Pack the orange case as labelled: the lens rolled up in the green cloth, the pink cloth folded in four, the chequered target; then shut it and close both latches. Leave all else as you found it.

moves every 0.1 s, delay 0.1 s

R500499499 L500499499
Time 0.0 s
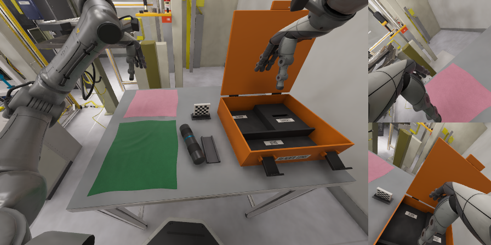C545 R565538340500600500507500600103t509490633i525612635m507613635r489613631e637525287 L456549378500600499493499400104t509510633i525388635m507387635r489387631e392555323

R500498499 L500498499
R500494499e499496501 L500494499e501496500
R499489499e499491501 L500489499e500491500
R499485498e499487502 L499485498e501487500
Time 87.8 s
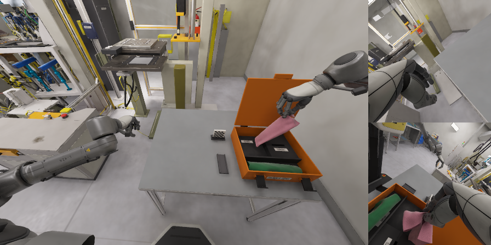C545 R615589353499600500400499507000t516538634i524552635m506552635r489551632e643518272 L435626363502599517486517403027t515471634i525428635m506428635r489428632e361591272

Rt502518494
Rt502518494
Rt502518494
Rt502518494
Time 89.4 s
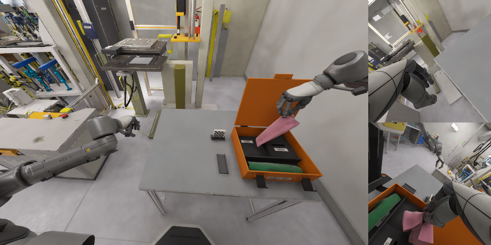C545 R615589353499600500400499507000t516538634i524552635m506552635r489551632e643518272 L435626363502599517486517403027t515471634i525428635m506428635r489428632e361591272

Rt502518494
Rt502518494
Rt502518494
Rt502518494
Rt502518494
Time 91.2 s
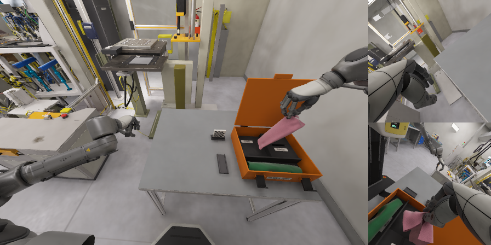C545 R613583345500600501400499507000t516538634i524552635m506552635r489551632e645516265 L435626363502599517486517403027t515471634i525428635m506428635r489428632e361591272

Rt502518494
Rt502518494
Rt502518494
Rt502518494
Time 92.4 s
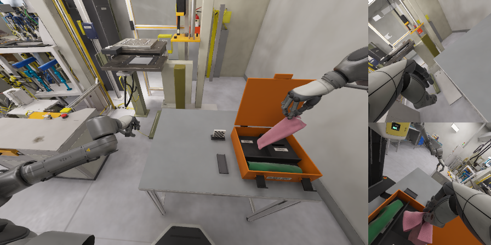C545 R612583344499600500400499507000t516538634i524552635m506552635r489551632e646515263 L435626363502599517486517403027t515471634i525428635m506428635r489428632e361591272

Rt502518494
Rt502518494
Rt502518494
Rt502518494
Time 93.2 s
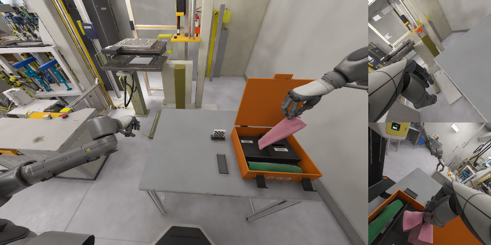C545 R612583344499600500400499507000t516538634i524552635m506552635r489551632e646515263 L435626363502599517486517403027t515471634i525428635m506428635r489428632e361591272

Rt502518494
Rt502518494
Rt502518494
Rt502518494
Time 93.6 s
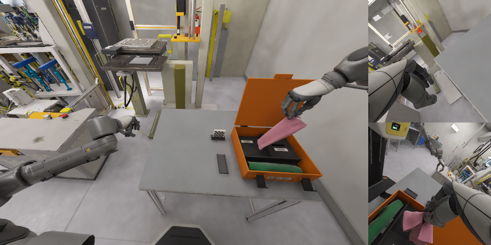C545 R612583344499600500400499507000t516538634i524552635m506552635r489551632e646515263 L435626363502599517486517403027t515471634i525428635m506428635r489428632e361591272

Rt502518494
Rt502518494
Rt502518494
Rt502518494
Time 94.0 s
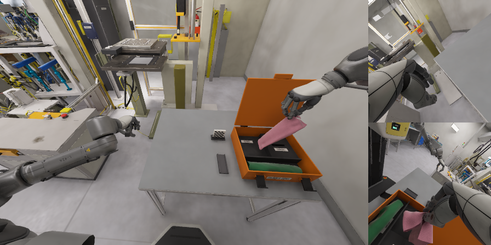C545 R612583344499600500400499507000t516538634i524552635m506552635r489551632e646515263 L435626363502599517486517403027t515471634i525428635m506428635r489428632e361591272

Rt502518494
Rt502518494
Rt502518494
Rt502518494
Rt502518494
R500501498500497500500t502518494
R502503498500491500500t502518494
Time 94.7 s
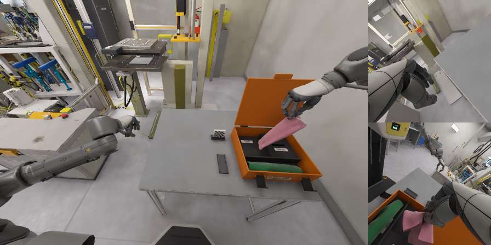C545 R612583344499600500400499507000t516538634i524552635m506552635r489551632e646515263 L435626363502599517486517403027t515471634i525428635m506428635r489428632e361591272

R503505497500487500500t502518494
R503506497500485500500t502518494
R503507497500485499500t502518494
R503508496500485499500t502518494
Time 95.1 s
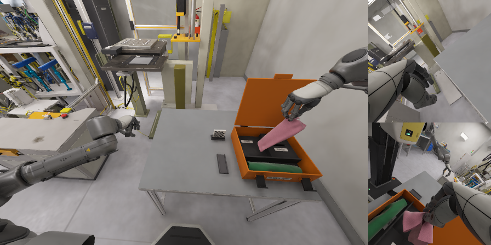C545 R614585343499600500401499489000t516538634i524552635m506552635r489551632e645517267 L435626363502599517486517403027t515471634i525428635m506428635r489428632e361591272

R502511496500488500500t502518494
R500516497499494500500t502518494
R495519500t502518494e497505510
R489520502500502499500t502518494e496503511
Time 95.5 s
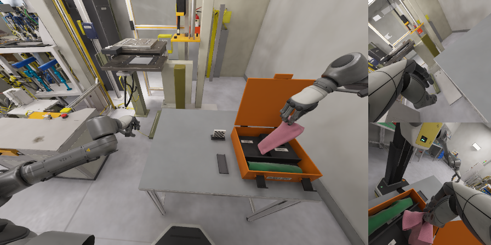C545 R615590342499600500404499473000t516538634i524552635m506552635r489551632e644519271 L435626363502599517486517403027t515471634i525428635m506428635r489428632e361591272

R483519505500503499500t502518494
R477517507500504500500t502518494
R474517508501504500500t502518494
R474518508501505500500t502518494
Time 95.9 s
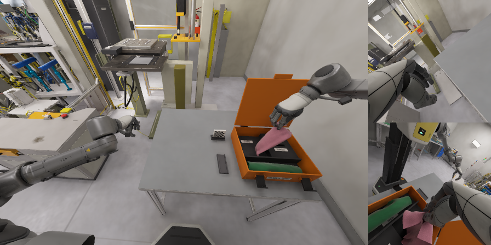C545 R608600345500600499403500476000t516538634i524552635m506552635r489551632e642521276 L435626363502599517486517403027t515471634i525428635m506428635r489428632e361591272

R474519508501507500500t502518494 L500499499
R474521507501508501500t502518494
R475523506501509501500t502518494
R475525506501510500500t502518494
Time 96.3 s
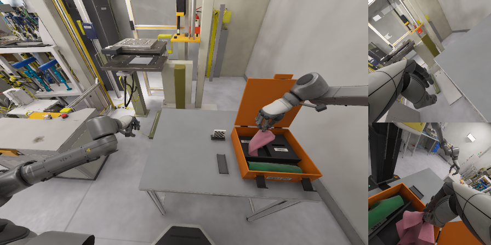C545 R597609349500600499401500486000t516538634i524552635m506552635r489551632e640524281 L435626363502599517486517403027t515471634i525428635m506428635r489428632e362591272

R475525506501510500500t502518494
R475524505501509500500t502518494
R482525504501509502500t502518494
R493526504501507505500t502518494e500520506
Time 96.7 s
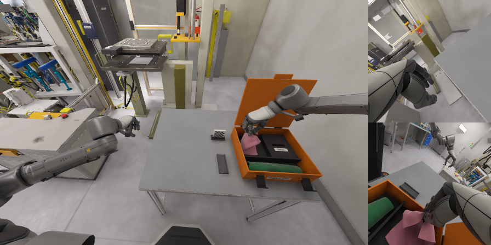C545 R586620352500600499400500500000t516538634i524552635m506552635r489551632e638529286 L435626363502599517486517403027t515471634i525428635m506428635r489428632e362591272

R506526503501505508500t502518494e503525502
R518525501501503511500t502518494
R524522500502501511500t502518494m500495498
R525520499502500510500t502518494
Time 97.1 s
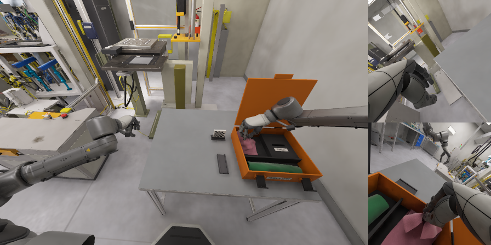C545 R587631354489599500401489508000t516538634i524552635m506552635r489551632e640539286 L435626363502599517486517403027t515471634i525428635m506428635r489428632e362591272

R522519498501500507500t502518494
R519517498t502518494
R517516498t502518494
R518515498t502518494
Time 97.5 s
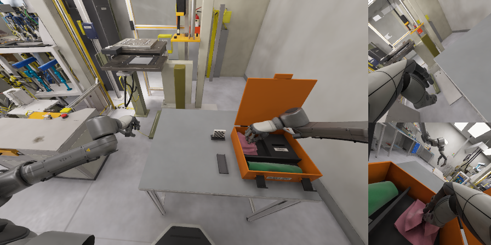C545 R596640354479598501403479507000t516538634i524552635m506551635r489551632e642549284 L435626363502599517486517403027t515471634i525428635m506428635r489428632e361591272

R519514498t502518494
R517513497t502518494
R512509498t502518494
Rt502518494
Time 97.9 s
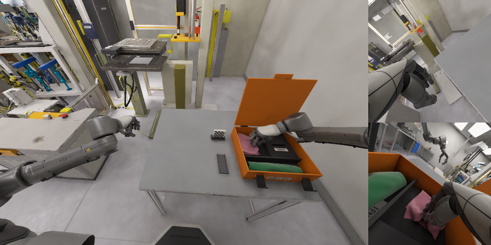C545 R604647353479598501403479507000t516538634i524552635m506551635r489551632e642554284 L435626363502599517486517403027t515471634i525428635m506428635r489428632e361591272

R500500499t502518494
R499499499t502518494
Rt502518494
Rt502518494
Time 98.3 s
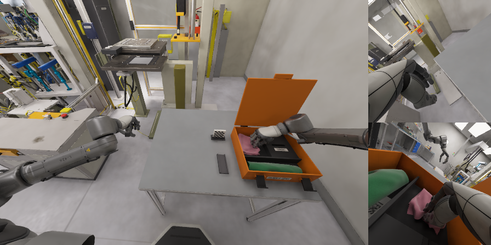C545 R606648353479598501403479507000t516538634i524552635m506551635r489551632e642555284 L435626363502599517486517403027t515471634i525428635m506428635r489428632e362591272

Rt502518494
Rt502518494
Rt501513496i499495498m500500499r500504500
R500499499t501510498i500500499m500503499r500505500
R503498498t500502500i501511502m500509500r500508500
R506496498t499497500i500515501m500513500r500508500
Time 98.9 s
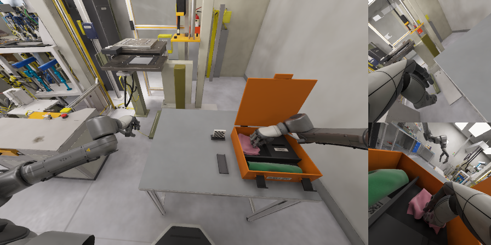C545 R606648353479598501402479507000t517540634i525554635m506555635r489555631e642555284 L435626363502599517486517403027t515471634i525428635m506428635r489428632e361591272

R509490498t498490500i499516499m500515500r500508499
R510485498t498489500i500512499m500512500r500509499
R507479498t499491500m500508501r500510500
R503475499m500504500r500510501
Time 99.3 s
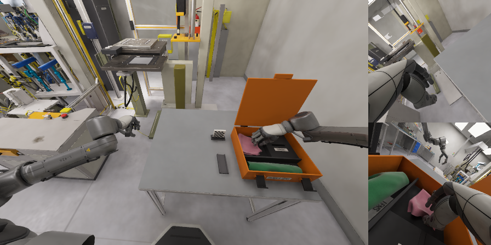C545 R610643353479598501402479507025t515531634i525572635m506571635r489567630e643553283 L435626363502599517486517403027t515471634i525428635m506428635r489428632e361591272

R499467499
R497462498500501500500t500499500r500502500e503476494
R491463497501506501500t500497500i500503500m500503500r500504500
R485467497501512503500t499495500i500506500m500505500r500506500
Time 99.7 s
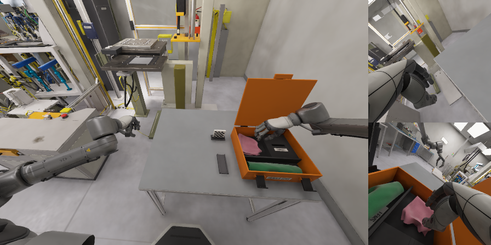C545 R609629352479598502403479509030t515527634i525574635m506574635r489574631e645544279 L435627363502599517486517403027t515471634i525428635m506428635r489428632e361591272

R480475498501518504500r500505500
R475482498502523504500
R471484497503525505500
R469484495503526505500
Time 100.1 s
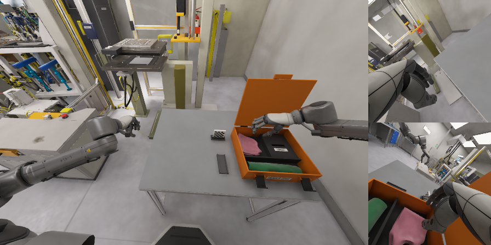C545 R600619353477597511410474536040t514523634i525579635m506579635r489580631e649537268 L435627363502599517486517403027t515471634i525428635m506428635r489428632e361591272

R470484496503526505500
R471485498503525504500
R470489501500525502500
R469493505497525501500
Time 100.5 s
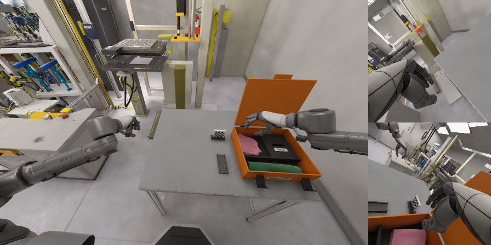C545 R587613353478595523432468567040t514523634i525580635m506579635r489580631e653535257 L435627363502599517486517403027t515471634i525428635m506428635r489428632e362591273

R467496510494524499500
R468500513492524497500e488504536
R468502515491524496500e482504546
R469503516490524496500e477502552
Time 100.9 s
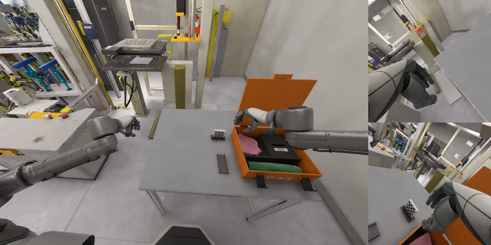C545 R574612358487597519461478589040t514522634i525580635m506579635r489580631e650536266 L435626363502599517486517403027t515471634i525428635m506428635r489428632e362591273

R470503517490524495500
R471505516490523495500
R474508516491521496500
R478512516492518496500
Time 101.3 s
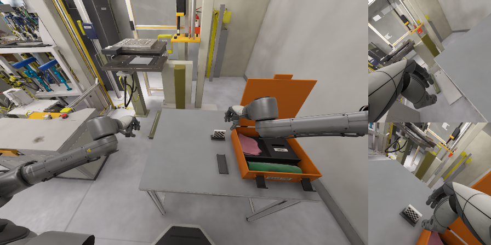C545 R562614365497600506494494600040t514523634i525580635m506579635r489580631e639537288 L435627363502599517486517403027t515471634i525428635m506428635r489428632e362592272

R485518515496510497500
R492523514499503498500e482515520
R496524512e487515514
R497522509e491517510
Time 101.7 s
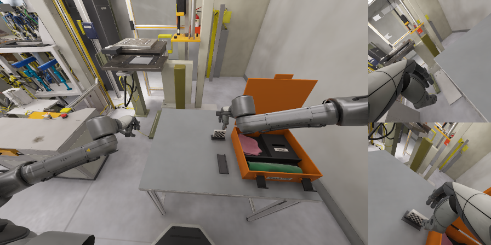C545 R557622371500600500507500600040t514523634i525580635m506579635r489580631e628540301 L435626362502599517486517403027t515471634i525428635m506428635r489428632e362591272

R498513504e494511506
hold
R500500499
hold
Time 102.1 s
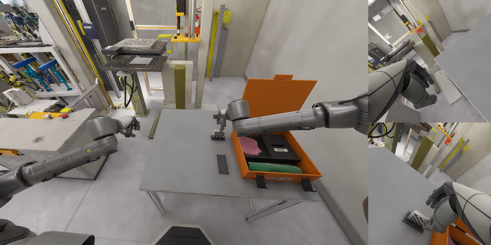C545 R556628373501600500507500600040t514523634i525580635m506579635r489580631e626545304 L435627362502599517486517403027t515471634i525428635m506428635r489428632e362592272

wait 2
R501500499
hold
R501499499
hold
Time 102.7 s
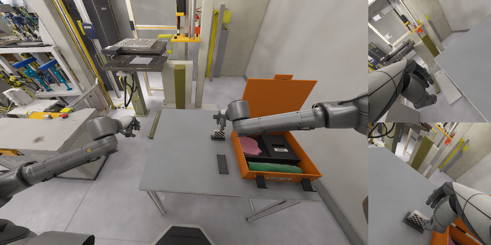C545 R556628374501600500507500600040t514523634i525580635m506579635r489580631e626546304 L435627363502599517486517403027t515471634i525428635m506428635r489428632e362592272

hold
R502507499
R504516499500501501500
R504520499
R503520499
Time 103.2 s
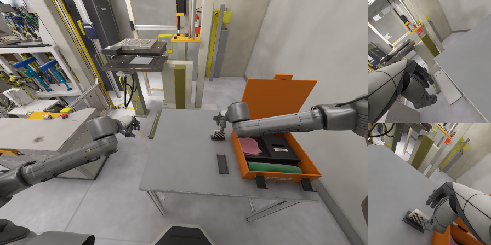C545 R557632374500600500507500600040t514523634i525580635m506579635r489580631e626548304 L435627363502599517486517403027t515471634i525428635m506428635r489428632e362592272

R502517499
R501514499
R501508499
hold
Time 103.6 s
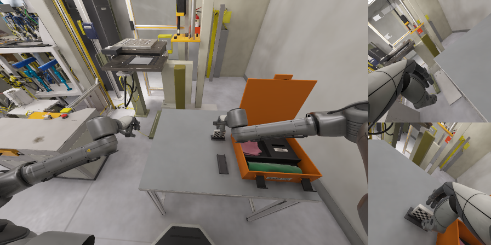C545 R557640374500600500508500600040t514523634i525580635m506579635r489580631e626554304 L435627363502599517486517403027t515471634i525428635m506428635r489428632e362592272

hold
Rt501503500i500498500m500499500r500498500
Rt501506500i500495500m500496500r500495500
Rr500495500
Rt501505500i500495500m500496500r500495500
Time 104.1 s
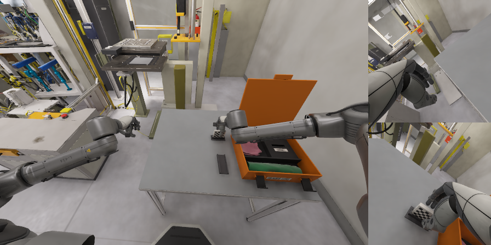C545 R558641374500600500508500600036t514525634i525577635m506577635r489578631e626555303 L435627363502599517486517403027t515471634i525428635m506428635r489428632e362592272

Rt501504500i500495500m500496500r500495500
Rt501504500i500495500m500496500r500495500
Rt501504500i500495500m500496500r500495500
Ri500495500m500496500r500495500
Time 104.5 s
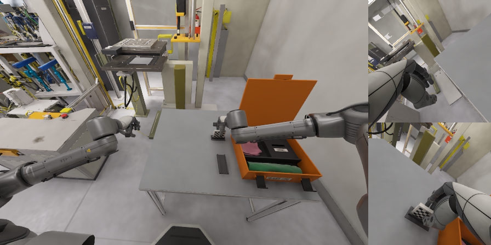C545 R558641374500600500508500600024t515531634i525571635m506572635r489571631e626555303 L435627363502599517486517403027t515471634i525428635m506428635r489428632e362592272

Rt501504500i500495500m500496500r500495500
Rt501504500i500495500m500496500r500495500
Rt501504500i500495500m500496500r500495500
Rt501504500i500495500m500496500r500495500
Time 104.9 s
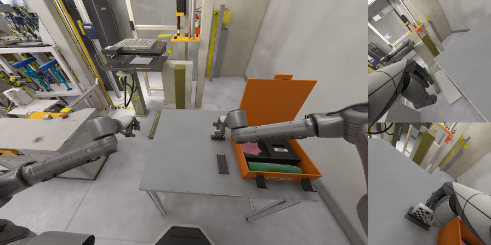C545 R558641374500600500508500600013t516536634i525564636m506567635r489564631e626555303 L435627363502599517486517403027t515471634i525428635m506428635r489428632e362592272

Rt501504500i500494500m500496500r500495500
Rt500499500i500499500m500496500r500499500
Rm500496500
Rm500496500
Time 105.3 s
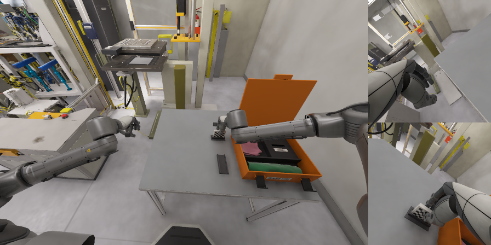C545 R558640374500600500508500600008t516537635i526560636m506562635r489560632e626555303 L435627363502599517486517403027t515471634i525428635m506428635r489428632e362592272

Rm500498500
Rt501510497i499495498m500499499r500498499
Rt502517495i498491497m500498498
R500498499t502522492i498488495m500495497r500497499
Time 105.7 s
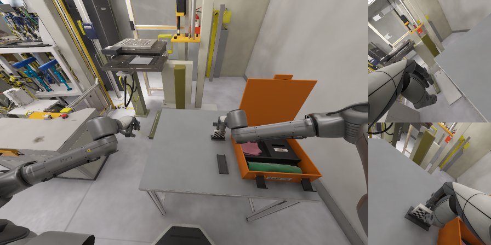C545 R558640374500600500508500600007t516536634i525560635m506560635r489560631e626555303 L435627363502599517486517403027t515471634i525428635m506428635r489428632e362592272

R501491499t502520493e498491503
R501483499t502519493
R501476499t502519494r500497499
R500470498t502519493i497489496
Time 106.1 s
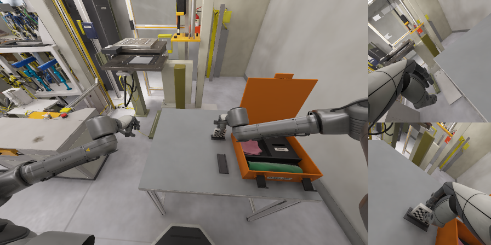C545 R558636374500600501508499600005t517538634i526559635m507560635r489560631e626550303 L435626362502599517486517403027t515471634i525428635m506428635r489428632e362591272

R500462497t502519493
R502457496t502519493e505471494
R515459494501500500500t501519493i498488495e511471486
R529467491502500501500t501519493e520477475
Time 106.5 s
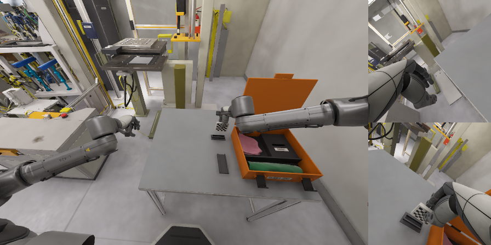C545 R558621373500600501508499600005t517539634i524560636m507560635r489559631e628540301 L435626362502599517486517403027t515471634i525428635m506428635r489428632e362591272

R543479487502500502500t501519493
R551490484503500502500t501519493
R553497483503500502500t501519493
R551500484503500502500t501519493r500497499
